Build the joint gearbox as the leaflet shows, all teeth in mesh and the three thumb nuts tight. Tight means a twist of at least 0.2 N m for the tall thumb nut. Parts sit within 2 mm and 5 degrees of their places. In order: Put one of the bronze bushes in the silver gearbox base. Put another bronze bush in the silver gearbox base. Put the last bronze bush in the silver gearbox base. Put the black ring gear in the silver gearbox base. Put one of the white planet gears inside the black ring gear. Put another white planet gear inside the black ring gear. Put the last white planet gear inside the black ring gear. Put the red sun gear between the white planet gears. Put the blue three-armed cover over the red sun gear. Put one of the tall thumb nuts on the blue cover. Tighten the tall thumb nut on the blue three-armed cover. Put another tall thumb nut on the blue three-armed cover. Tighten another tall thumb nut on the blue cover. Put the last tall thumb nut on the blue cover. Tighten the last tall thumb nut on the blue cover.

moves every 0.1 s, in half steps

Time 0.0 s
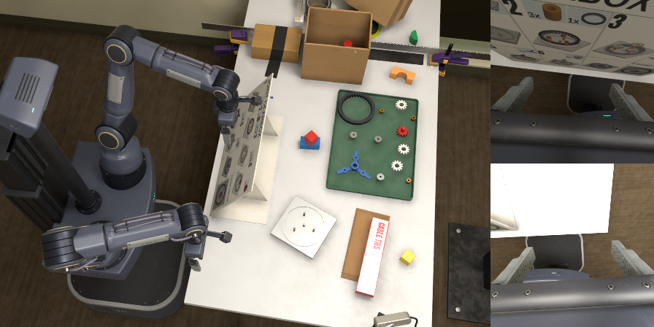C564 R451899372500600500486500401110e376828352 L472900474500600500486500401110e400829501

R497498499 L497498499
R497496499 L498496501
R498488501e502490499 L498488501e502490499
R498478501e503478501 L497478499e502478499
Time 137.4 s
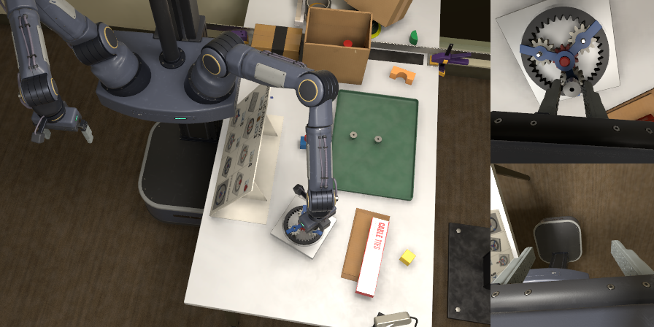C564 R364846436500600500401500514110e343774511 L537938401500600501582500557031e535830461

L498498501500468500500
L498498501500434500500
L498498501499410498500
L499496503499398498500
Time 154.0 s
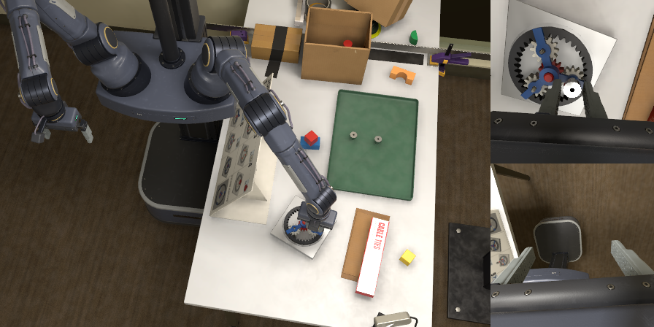C564 R364846436500600500401500514110e343774511 L537939401499600500596501473024e498822437

hold
L498498501500498500500
hold
hold
hold
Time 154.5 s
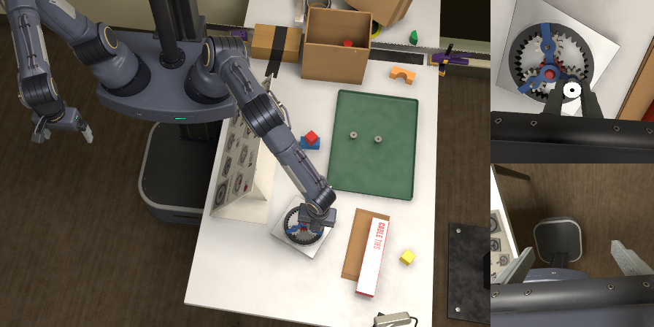C564 R364846436500600500401500514110e343774511 L537939401499600500598501480023e498822436

L498498501500532500500
L499498503500564500500
L499498503500588500500
L498498501500600500500
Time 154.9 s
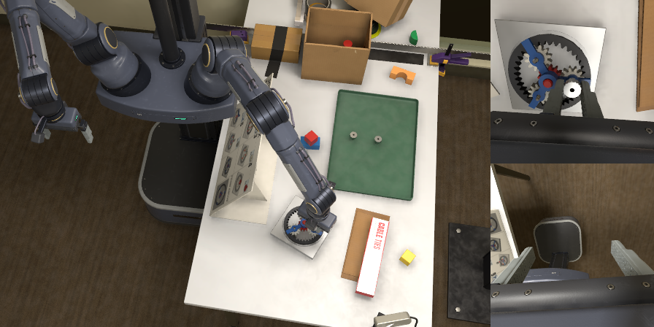C564 R364846436500600500401500514110e343774511 L537939401500600500577500436023e501821438

L498498501500606500500
L498498501498608501500e538496520
L498498501498606501500
L498498501498606501500
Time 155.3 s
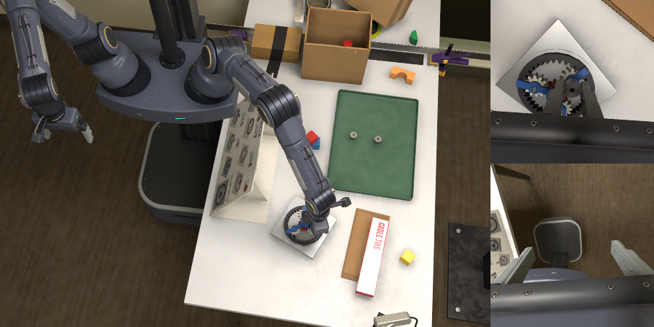C564 R364846436500600500401500514110e343774511 L537939401500600500507500400023e507820442

L498498501498606501500
L498498501498606501500
L498498501500606500500
L499498503500606500500
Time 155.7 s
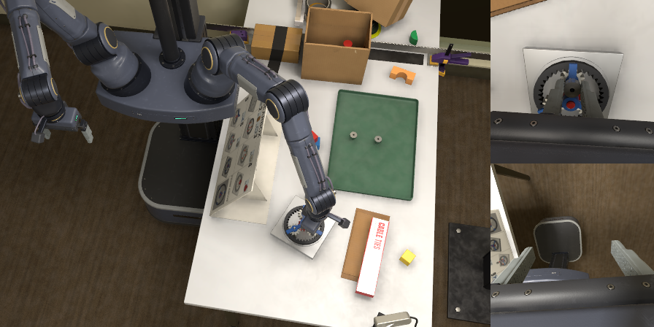C564 R364846436500600500401500514110e343774511 L537939401500600500434500425023e513820446

L499498503498606501500
L499498503498608501500
L499498503500604500500
L499498503500606500500
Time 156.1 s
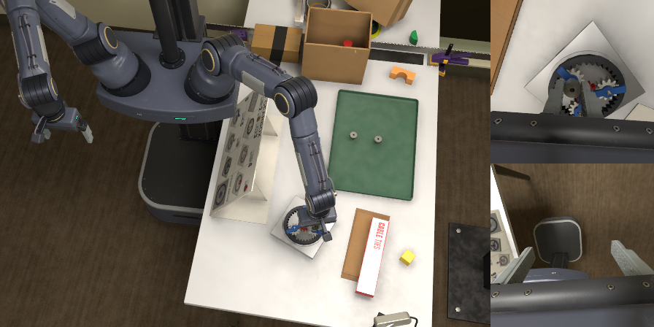C564 R364846436500600500401500514110e343774511 L537939401500600500400500495023e519821449

L499498503500606500500
L499498503500606500500
L499498503500608500500
L499498503498604501500
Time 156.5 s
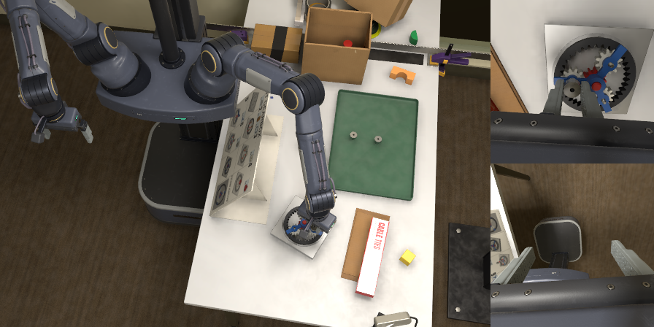C564 R364846436500600500401500514110e343774511 L537939401500600500426500568023e524823453

L499498503499592503500
L499498503500574500500
L499498503500566500500
L499498503500566500500
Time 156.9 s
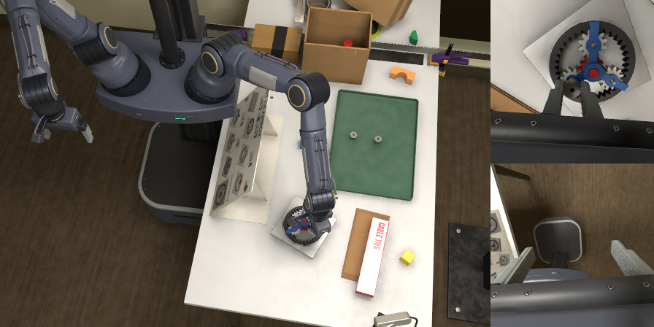C564 R364846436500600500401500514110e343774511 L537939401499600500473499596023e528825456

L499498503500566500500
L499498503500564500500
L499498503500566500500e516512513
L499498503500562500500
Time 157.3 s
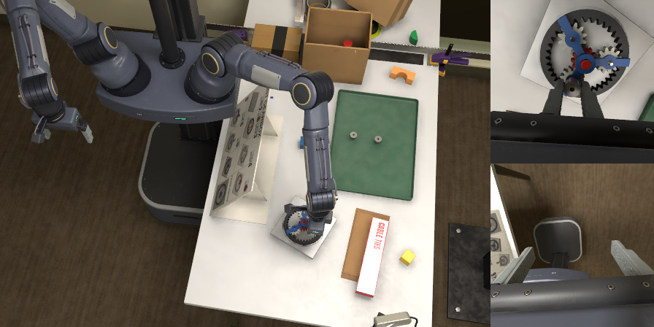C564 R364846436500600500401500514110e343774511 L537939401499600501521499598024e531827458

L498498501500480500500
L497498502
hold
hold
hold
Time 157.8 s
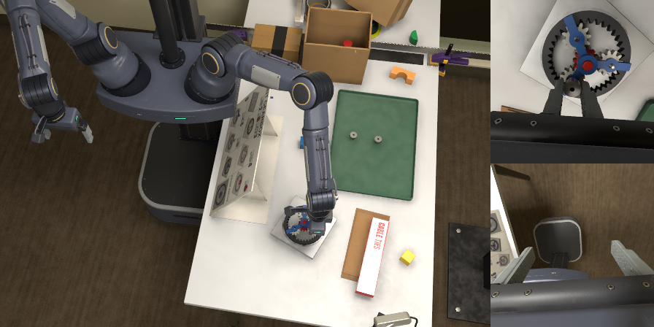C564 R364846436500600500401500514110e343774511 L537939401499600500506500600023e531826458

L497498502500516500500
L497498502500532500500
L499498503500536500500
L499498503500530500500
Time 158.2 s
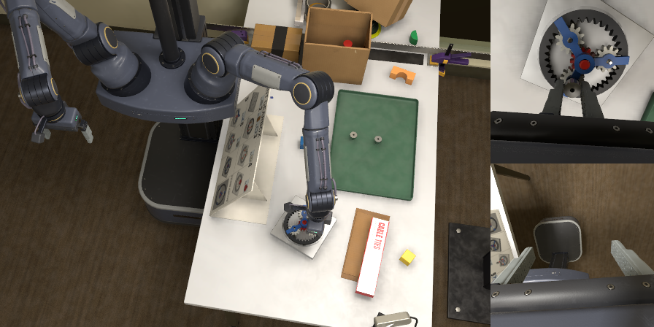C564 R364846436500600500401500514110e343774511 L537939401499600501523499597024e531827458

L499498503500518500500
hold
hold
L498498501500516500500
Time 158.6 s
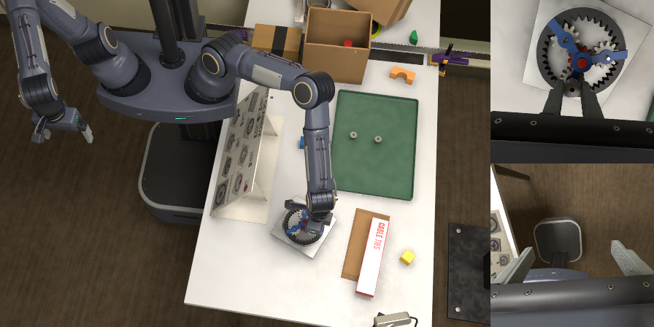C564 R364846436500600500401500514110e343774511 L537939401499600501530500595023e532827459

L498498501500532500500
L498498501500534500500
L499498503498528501500
L499498503498516501500
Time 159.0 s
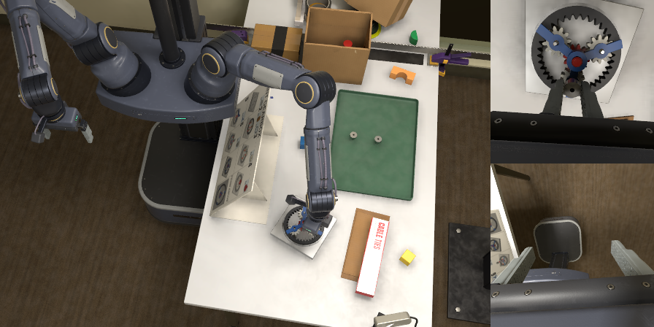C564 R364846436500600500401500514110e343774511 L537939401499600501550500586023e533828459

hold
hold
L498498501500500500510
hold
hold
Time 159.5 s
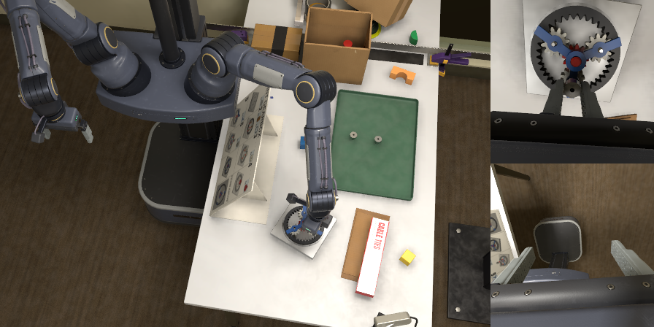C564 R364846436500600500401500514110e343774511 L537939401499600500552500585023e533828460

hold
hold
hold
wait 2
L499480503
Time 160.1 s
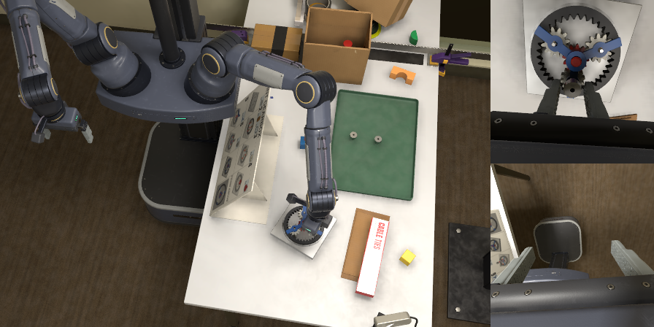C564 R364846436500600500401500514110e343774511 L537939401499600501552500585033e533828460

L503462508499498498503
L514452534499488498500
L526454564500476500500
L537468584500468500500
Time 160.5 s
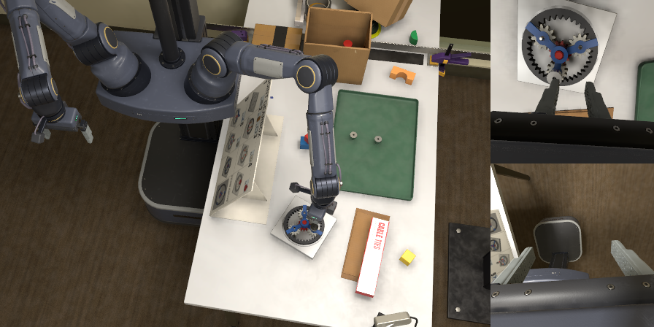C564 R364846436500600500401500514110e343774511 L541930410500600500542500591036e533819466

L540486591500464500500
L539496590500462500500
L535496585500460500500
L532498580500462500500
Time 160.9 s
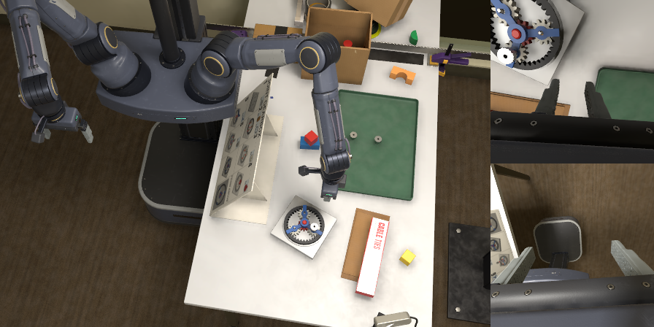C564 R364846436500600500401500514110e343774511 L549929428500600500514500599036e535811477

L533498577500462500500
L533498574501462502500
L533498574500462500500
L532498575500462500500
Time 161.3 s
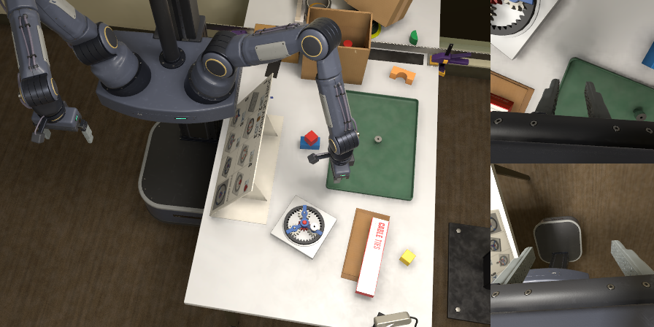C564 R364846436500600500401500514110e343774511 L556929444500600499486501599036e536807485

L530498574500462500500
L531498571500464500500
L532498572502462499500
L532498575502462499500
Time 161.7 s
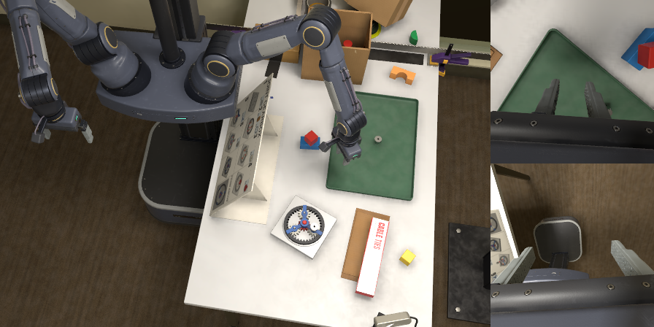C564 R364846436500600500401500514110e343774511 L564929460500600500458500591036e536805492

L532498575500464500500
L534498579500464500500
L537500584500462500500
L537512586500464500500
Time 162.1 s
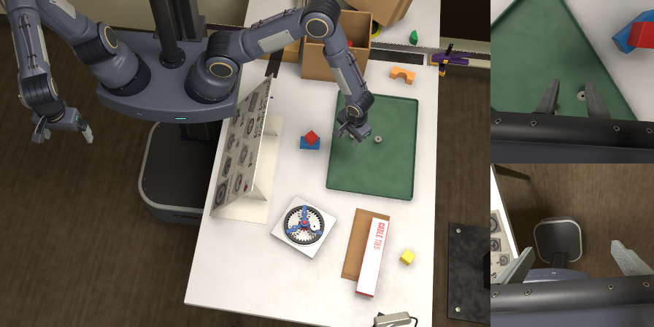C564 R364846436500600500401500514110e343774511 L571929477500600500435500576036e537804500

L535526585500466500500
L529540565499472498500
L518546541499480498500
L507542522502488499500
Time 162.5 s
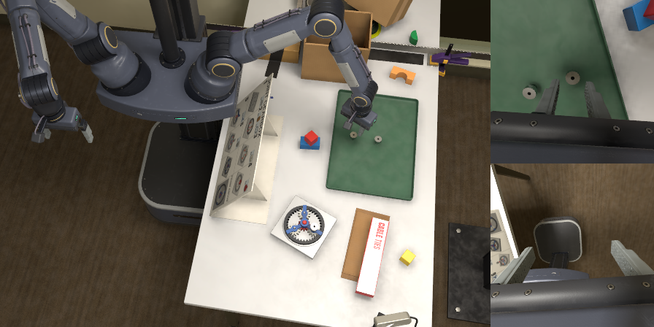C564 R364846436500600500401500514110e343774511 L577938489500600499422501562036e542810506

L500528507502494499500
L498512501
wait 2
L498498501
L498500501
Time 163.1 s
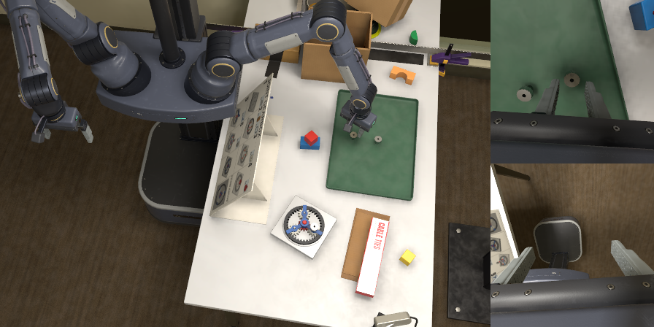C564 R364846436500600500401500514110e343774511 L577941489501600500421501561036e544813505

L497508499
L499516498498500501500
L499520498
L497522499
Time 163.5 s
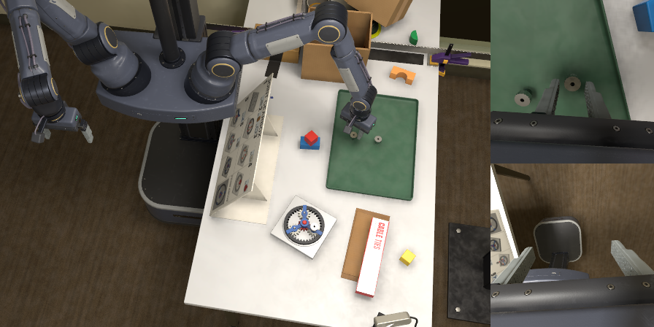C564 R364846436500600500401500514110e343774511 L577944488500600499421500561036e545816505

L498516501500500500500
L498512501
hold
hold
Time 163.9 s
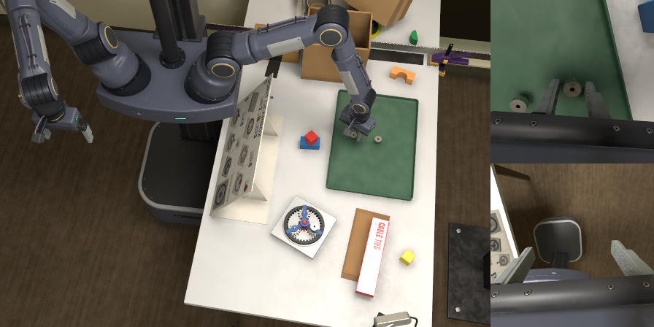C564 R364846436500600500401500514110e343774511 L577947488500600500421500561036e546818504

L498498501500500500464
hold
hold
hold
hold
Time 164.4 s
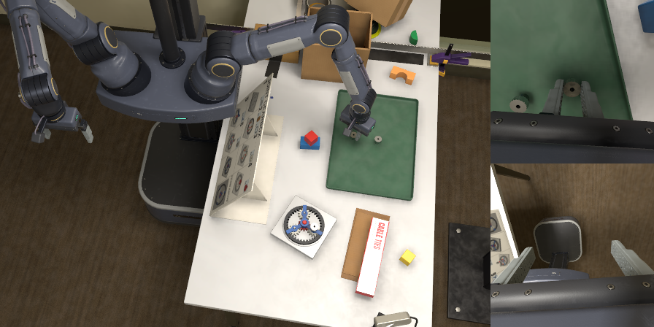C564 R364846436500600500401500514110e343774511 L577947488500600500421500561024e546818504

hold
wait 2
L498480501
L498460501500494500500
L494432494500468500500
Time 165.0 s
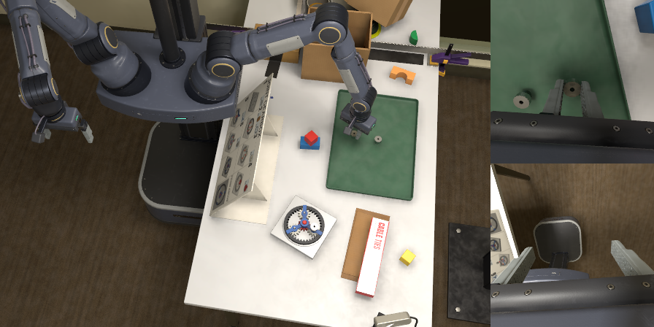C564 R365846436500600500401500514110e343774511 L577944488500600500420500560023e545815504

L487414485500440500500
L475418464500420500500
L461436446501410502500
L456460435501406502500
